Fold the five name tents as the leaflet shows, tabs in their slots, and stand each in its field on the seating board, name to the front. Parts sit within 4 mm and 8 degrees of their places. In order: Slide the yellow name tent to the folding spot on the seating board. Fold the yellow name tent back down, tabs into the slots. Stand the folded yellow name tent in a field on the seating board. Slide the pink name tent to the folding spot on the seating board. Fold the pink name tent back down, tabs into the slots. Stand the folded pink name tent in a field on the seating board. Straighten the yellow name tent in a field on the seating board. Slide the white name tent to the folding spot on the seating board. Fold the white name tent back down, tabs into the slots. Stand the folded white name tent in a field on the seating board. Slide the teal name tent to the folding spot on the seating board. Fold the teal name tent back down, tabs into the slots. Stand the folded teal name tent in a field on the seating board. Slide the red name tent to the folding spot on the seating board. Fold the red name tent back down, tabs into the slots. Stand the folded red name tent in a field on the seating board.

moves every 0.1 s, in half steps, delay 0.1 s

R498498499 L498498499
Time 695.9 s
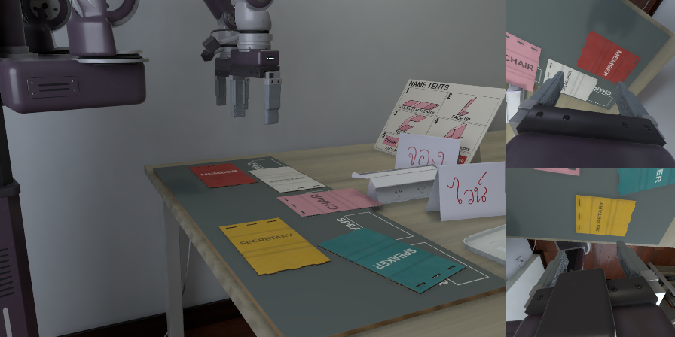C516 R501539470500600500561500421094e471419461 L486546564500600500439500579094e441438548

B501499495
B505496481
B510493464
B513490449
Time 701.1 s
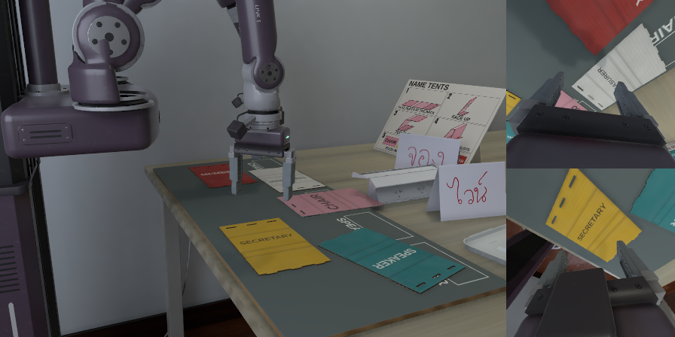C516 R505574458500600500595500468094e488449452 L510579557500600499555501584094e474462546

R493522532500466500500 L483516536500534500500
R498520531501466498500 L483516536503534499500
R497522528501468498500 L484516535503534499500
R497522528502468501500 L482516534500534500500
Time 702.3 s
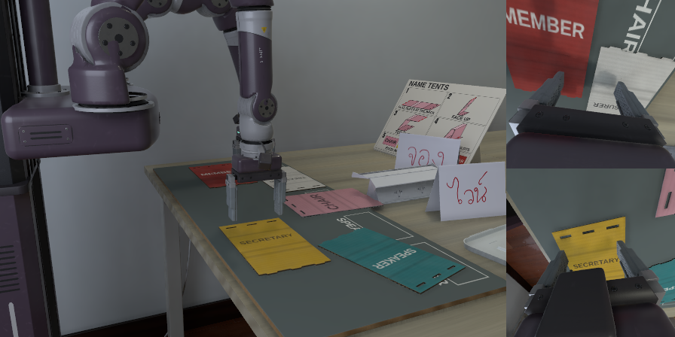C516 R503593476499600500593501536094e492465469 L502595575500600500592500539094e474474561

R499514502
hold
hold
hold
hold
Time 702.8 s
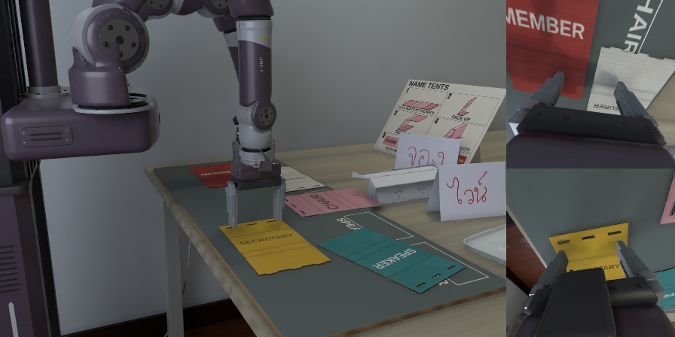C516 R503596477500600500593500537094e493469470 L502595575500600500592500539094e475475561

hold
R499496497 L497496497
hold
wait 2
R497504497 L498504499
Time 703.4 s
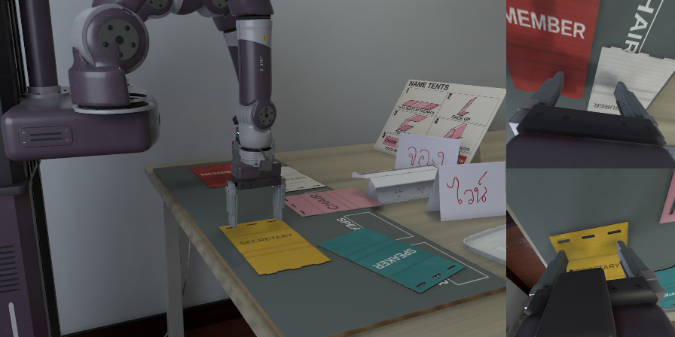C516 R503595476500600500593500537094e493469470 L501595575500600500592500539094e474475561

R497510497 L497512497
R499514497 L497516497
R499512497 L496514499
R499508497 L496510499
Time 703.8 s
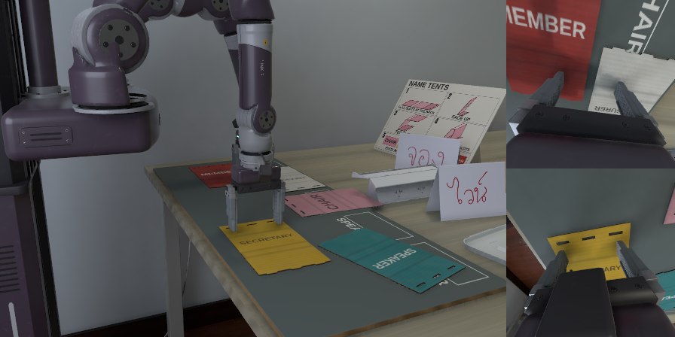C516 R502598476500600500593500537094e494472471 L501598575500600500592500539094e475477561

R499506497500500500500 L496506499
R499504497 L498504499
R498504499
R500506500 L500504500
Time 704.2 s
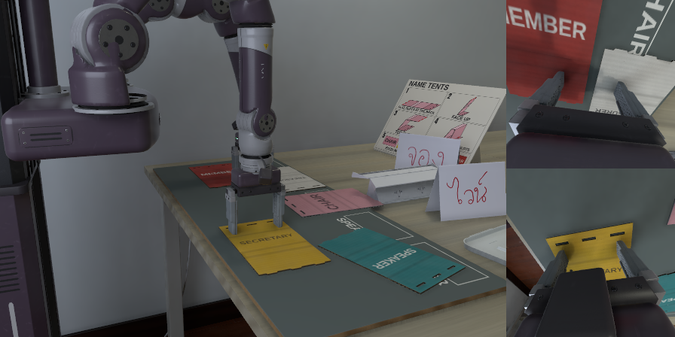C516 R502599476500600500593500538094e494472471 L501599575500600500592500539094e475478561

R501508498 L500506500
hold
hold
R503508499500504500500 L494508498
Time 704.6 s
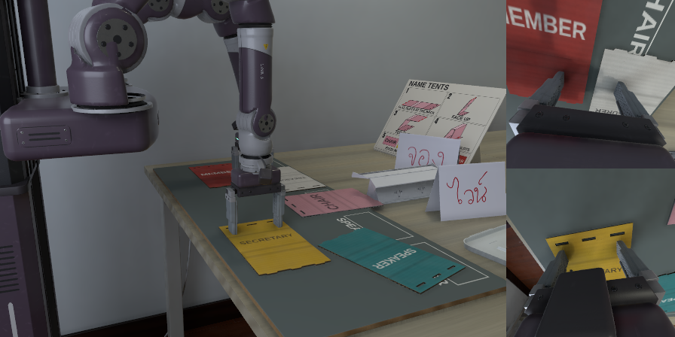C516 R502599476500600500593500538094e494473471 L501599575500600500592500539094e476478561

R504506499500510500500 L489508494
R506508500500518500500 L478508490
R510508501500524500500 L469508487
R510506501500532500500 L461508484
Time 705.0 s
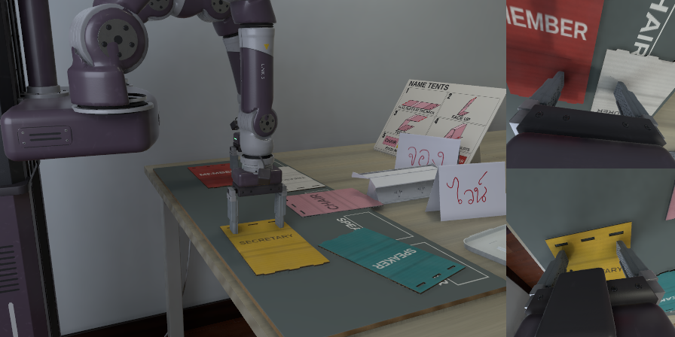C516 R503599476500600500595500530094e495473471 L499599574500600500592500539093e475478561

R511506504500536500500 L455508482
R511506504500538500500 L452508481
R511506506500538500500 L453508482
R509506505500538500500 L454508480
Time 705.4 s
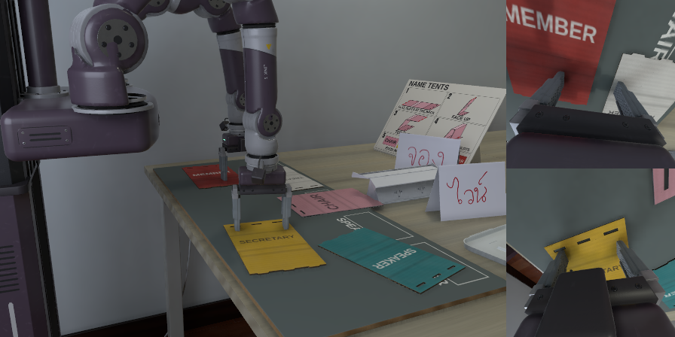C516 R506599477500600500600500506094e495473470 L491599571501600500592499539093e473475561

R508504503500538500500 L455510478
R509506503500538500500 L458508479
R509506503500538500500 L466508482
R508506501500538500500 L473506486
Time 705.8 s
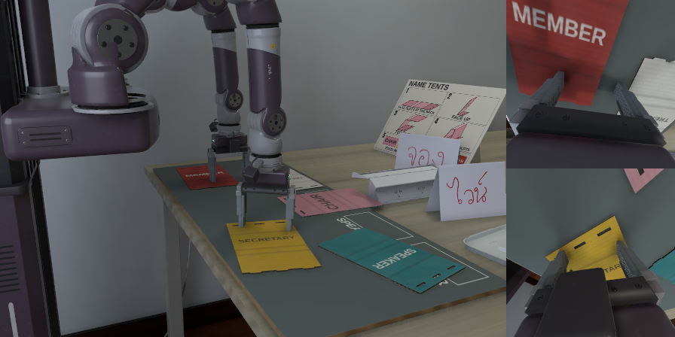C516 R508599478500600500598500479094e497473471 L483599568500600500592500539093e471473561

R509506499500538500500 L479506488
R509506499500538500500
R507506498500536500500 L493506495
R508506496500538500500
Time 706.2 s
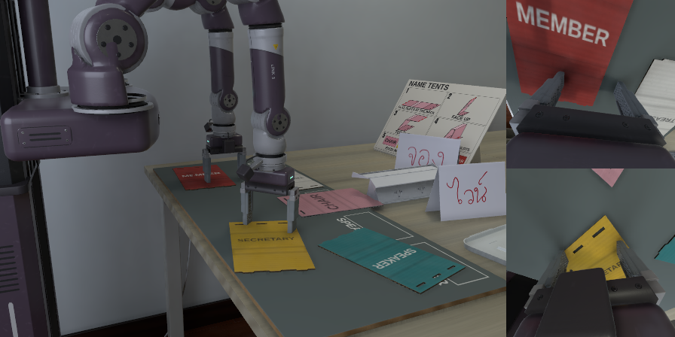C516 R510599478500600500587500451094e498473471 L480599566499600499592501539093e471473561

R506506496500538500500
R504506495500538500500
R504506495500538500500
R506506496500538500500
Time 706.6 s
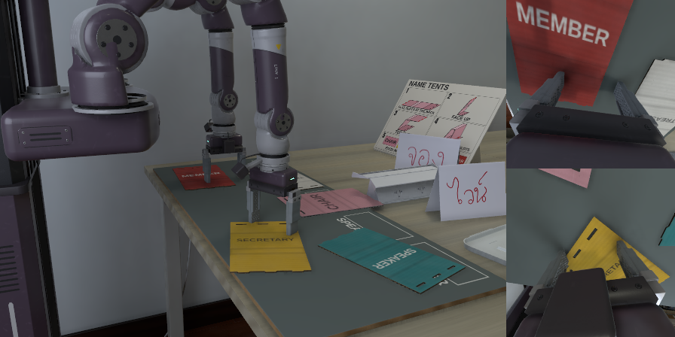C516 R512599478500600500573500432094e498474470 L480599566499600499592501539093e471473561

R505506498500536500500
R506506496500536500500
R506506496500538500500
R504508495500538500500
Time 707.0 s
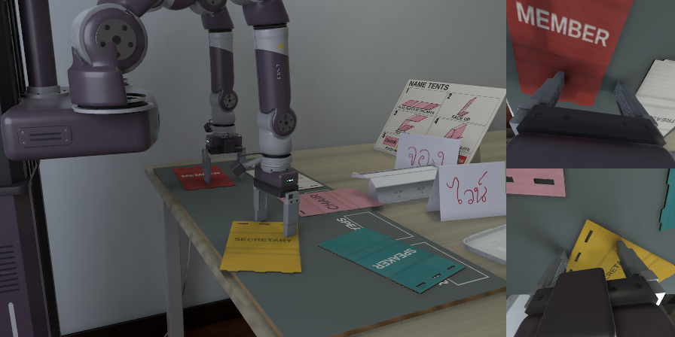C516 R513599478500600500553500415094e499474470 L480599566499600499592501539093e471473561

R497508490500536500500
R491506489500536500500
R482506485502538501500
R480506485502538501500
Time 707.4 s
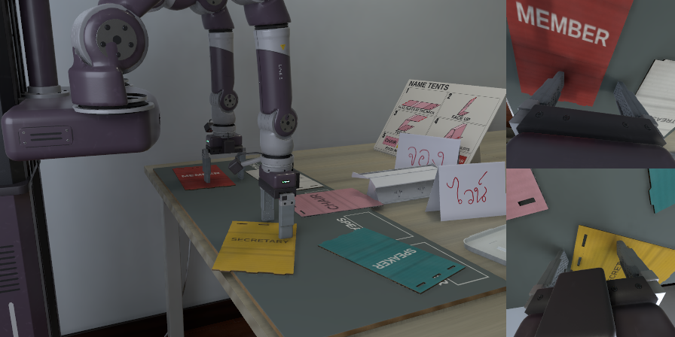C516 R513599477501600500529500404094e500474469 L480599566499600499592501539094e471473561

R478506484501538503500
R502498501501500498500 L498498499500500500500
hold
R501498503
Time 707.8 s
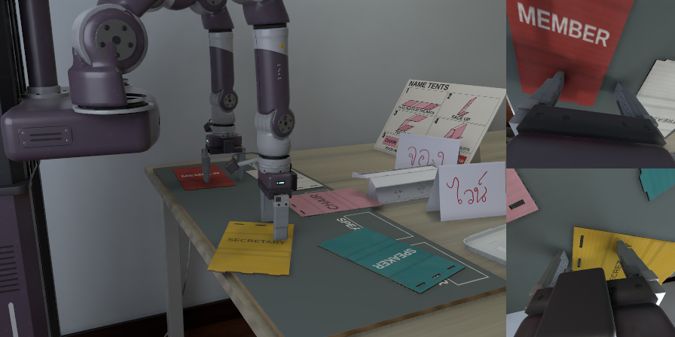C516 R512599475501600499522499402094e499473469 L480599566498600499592502539094e470473561

hold
hold
R498490499 L501486498
R498482499 L504474499501496498500
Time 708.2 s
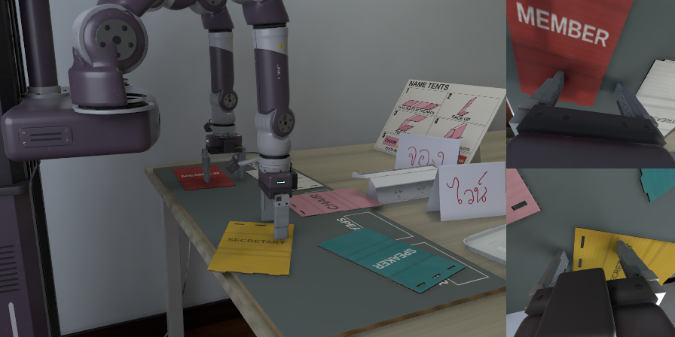C516 R512598475501600500522499402094e499473469 L480598566499600499592501539094e470472561

R496476499499494502500 L512468502499490497500
R496474501496488505500 L522470503499482497500
R493482502494480506500 L534478505499476496500
R493492502493472508482 L542488506498470495500
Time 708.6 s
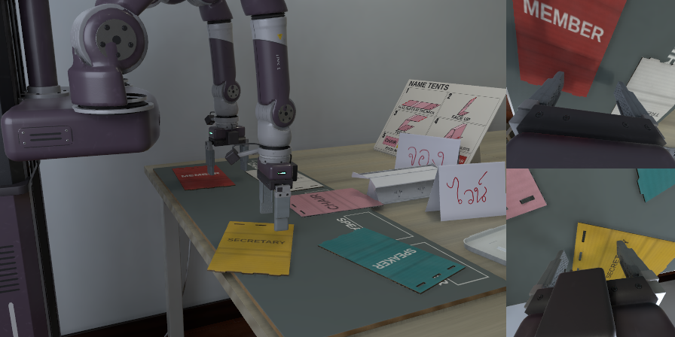C516 R512594476498600497530498405094e497469469 L485592567501600499587499550094e469467559

R491498501491468507500 L546496507498466495500
R491498501491468507500 L548498508498466495500
R489498501491468507500 L548498508498468493500
R489498501491468507500 L549498511498468493500
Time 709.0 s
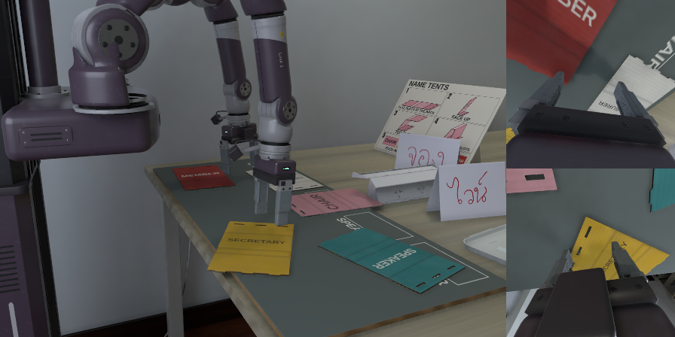C516 R510593476494599491549495413076e497469471 L494592569505600498574498568094e470468559

R491498501491468507500 L549498511498466493500
R491498501493470508500 L547498510498468493500
R491498501493470508500 L547498510498468493500
R492498499491470507500 L547498510498468495500
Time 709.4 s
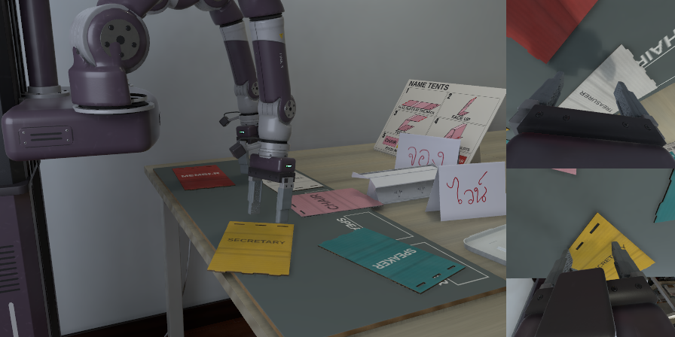C516 R508593477491598482571494430076e496470475 L506592571510599498552496585094e474471559

R492496499491468507500 L550498509498466493500
R491496501491468507500 L548498508498468493500
R491496501491470507500 L546496507498468493500
R491496501491470507500 L546494507498468493500
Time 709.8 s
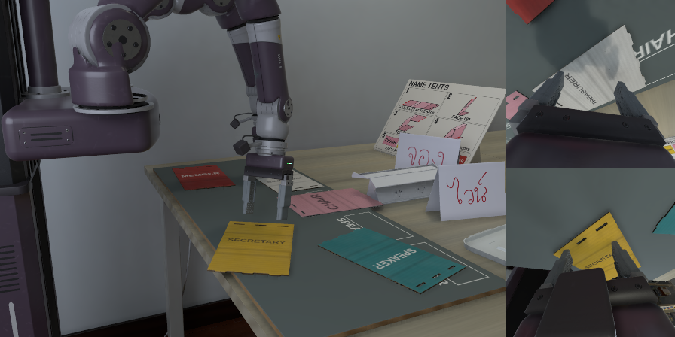C516 R507592477491596475584494446076e495471478 L515592573514599499533496594094e476474559

R491498501490468509500 L544494507498466493500
R491498501490468509500 L544496507498466493500
R494498500491470507500 L544498507499468496500
R494498500493470508500 L545496509500468494500
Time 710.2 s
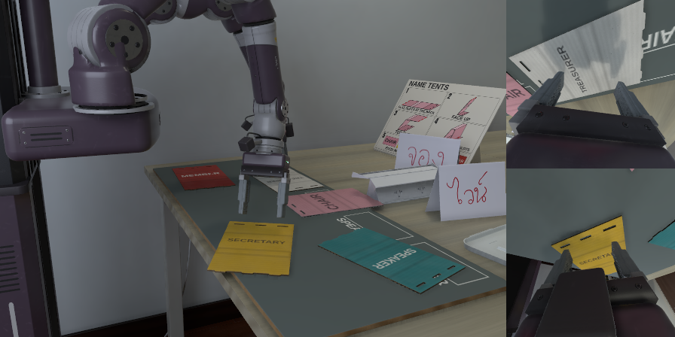C516 R505592478492594466595497468076e493472482 L525591575518598502508497600094e478476558

R496502501494474506500 L547494510498468493500
R496506501494478504500 L549494511498468493500
R496512499497486503500 L547496510498468493500
R497516497 L545498509498468493500
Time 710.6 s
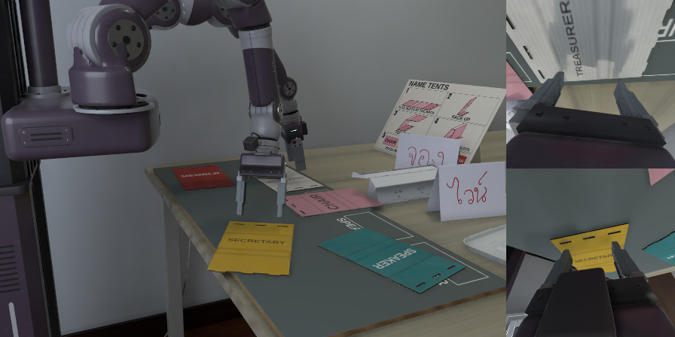C516 R505593478494592460599500486076e492474485 L536591577521598505483498599094e481481557

R498512499 L538506507499472496500
L532514507499476496500
L520520503499484496500
L510522501499490496500
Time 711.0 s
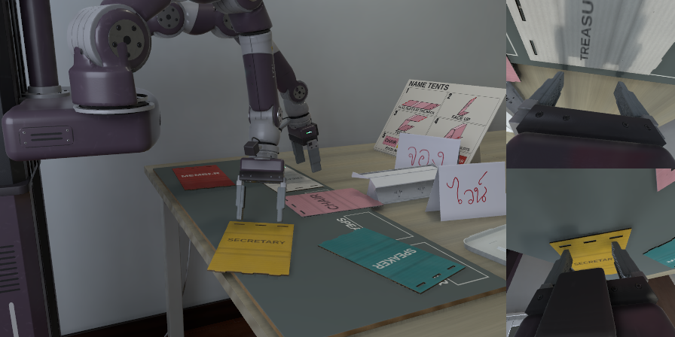C516 R505595478494592460599500487076e492476486 L544593579522597509464500593094e484488556

L503514499501496498500
hold
L499498497
hold
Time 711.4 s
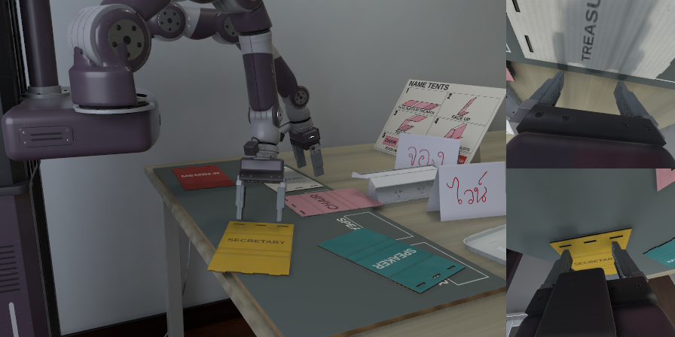C516 R505595478494592460599500487076e492476486 L545596579523597509461500592094e484492556

hold
R499502497 L498500499
R501504498 L497502501
R501506498 L497506501
R501508498500498500500 L500506500501500498500
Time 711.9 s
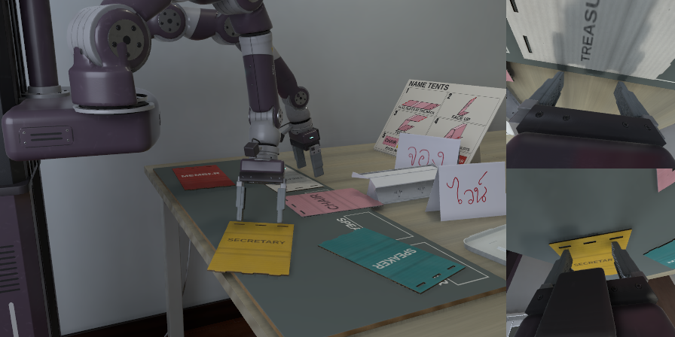C516 R505596478494592460599500487076e492477486 L545597580523597509461500592094e484493556

R499510497 L500506500
R499508497 L498504499
R501506498 L498504499
R501504498
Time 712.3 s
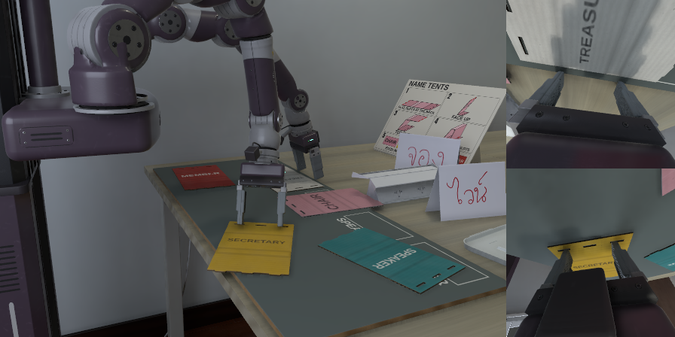C516 R505598478495591460599500487076e493479486 L545598580524597510461500592094e485494556

hold
R501504498500500500500
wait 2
R501504498500502500500 L495498496
R503504497500506500500 L489498494
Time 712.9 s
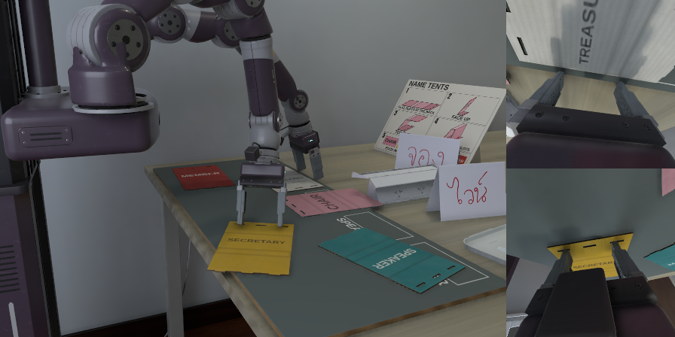C516 R505598478495591460599500487076e493479487 L545598580524597510461500592094e485494556

R505504498500512500500 L484498492
R507504498500516500500 L480498491
R510504497502520501500 L474498489
R511504498502522501500 L470498488
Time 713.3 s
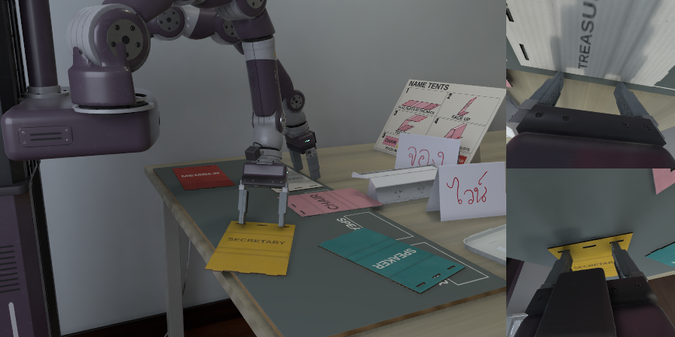C516 R506598478492591460598500480076e494480486 L542599579524597510461501592094e484491556

R511504499500524500500 L469498485
R511504499499524502500 L467500484
R511504499501524503500 L467502484
R510504497502524501500 L469502485
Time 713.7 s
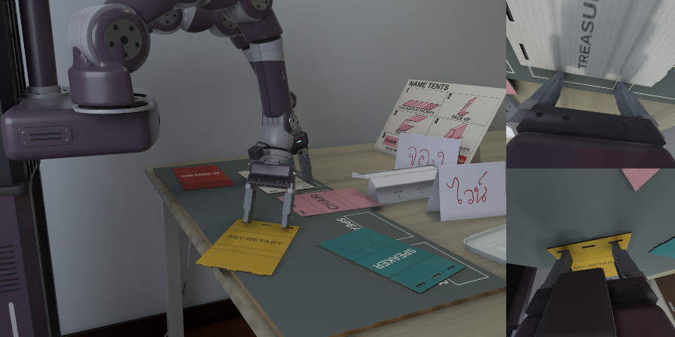C516 R508598479486591461593499464076e497481484 L535599576524596510461501592094e483487555

R511504498502524501500 L469498485
R511504499502524501500 L469498487
R509504499502522501500 L474498489
R505504498499518502500 L478498490
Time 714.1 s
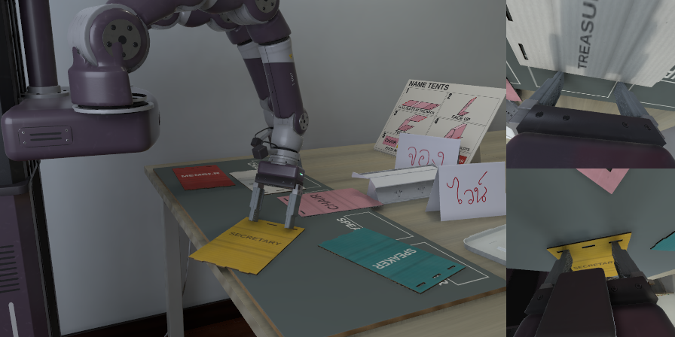C516 R511598479479591465585500447076e501482481 L528599573524597510461500592094e481483555

R503504497499512502500 L484498492
R503504497502508501500 L487498494
R503504499502506501500
L499498496
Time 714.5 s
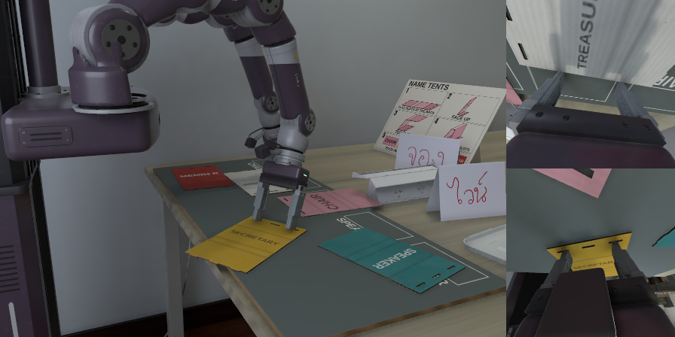C516 R512598479476591467581500441076e501483481 L525599572524597510461500592094e481481555

hold
hold
R499502496502504501500 L498498499
R499502496502508501500 L494498498
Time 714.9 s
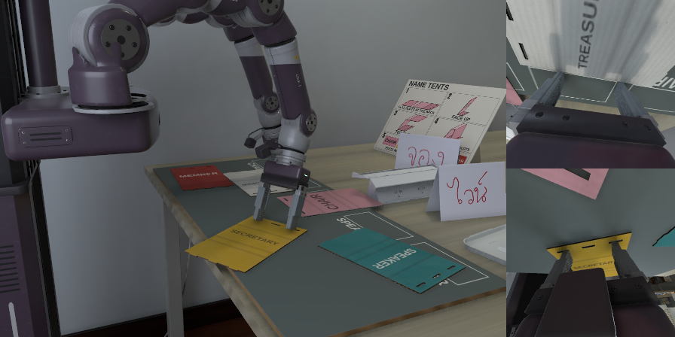C516 R512598479476591467580500440076e502483481 L525599572524597510461500592094e481481554

R501504496500512500500 L493498495
R501504496500516500500 L494496494502502501500
R504504495501520503500 L495486490502504501500
R505504493501524503500 L499474485499506502500
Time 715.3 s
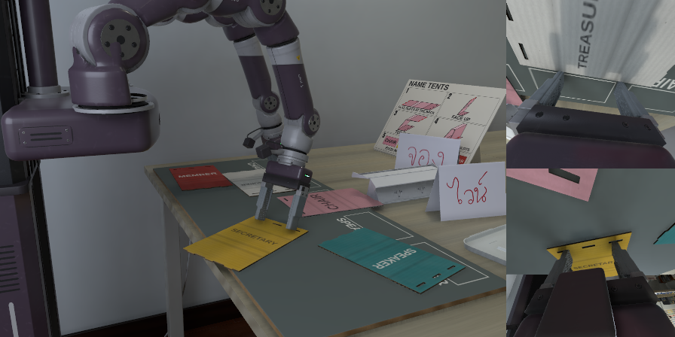C516 R513598479474591469575499434076e503483479 L524598572524597510462500592094e481481554

R506504494502526501500 L500466475501512504500
R506506494502528501500 L497464465499518508500
R506506494502528501500 L493462453499524510500
R507506492501526503500 L486462442500530513500
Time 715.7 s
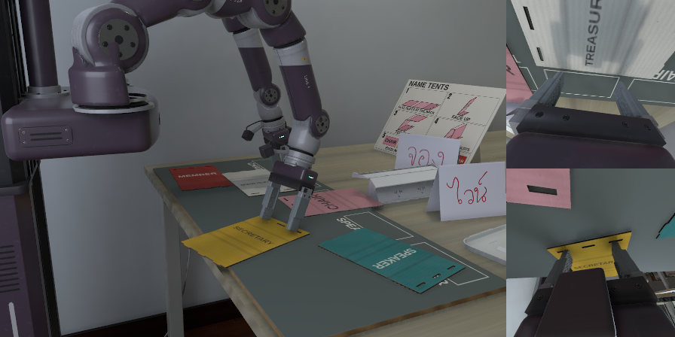C516 R515598479468591475561500421076e505484476 L524592567522597508470499595094e480475551

R507504492501526503500 L483462439500532513500
R505504493502526501500 L482462441500532513500
R501504492500528500500 L482464441498532512500
R495504490502528501500 L485464440497532514500
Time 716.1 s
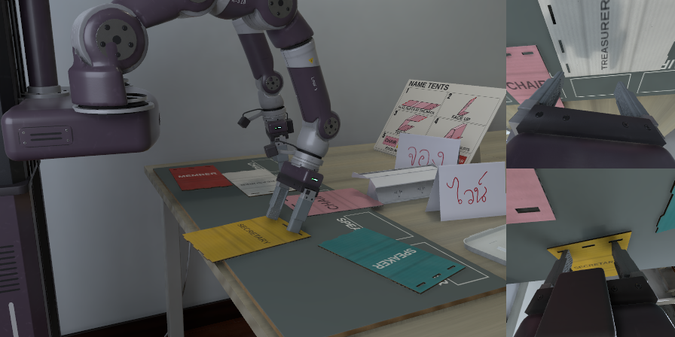C516 R517598478464591482543499410076e508485472 L520583554514599504495497600094e478465542

R489504488502526501500 L487462440499532515500
R486506485501526503500 L485464440500532513500
R486506487501528503500 L484468448499528510500
R484506486501528503500 L487472457499522510500
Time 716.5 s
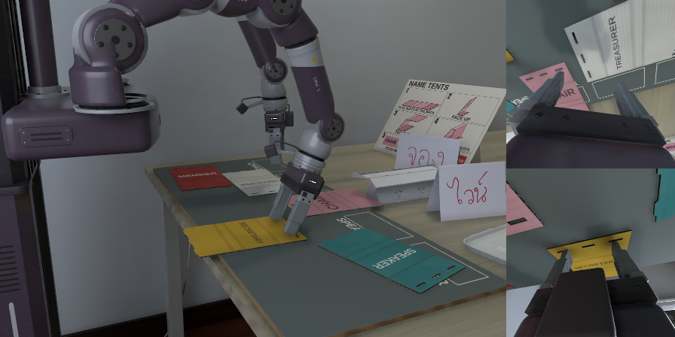C516 R516598476461591489525499403076e509484468 L517576541505600501519498598094e476459535

R484506486502526501500 L490480467499516508500
R484506486502526501500 L495486477498512506500
R482506485501528503500 L498492487
R483506488503528503500 L499496496499502502500
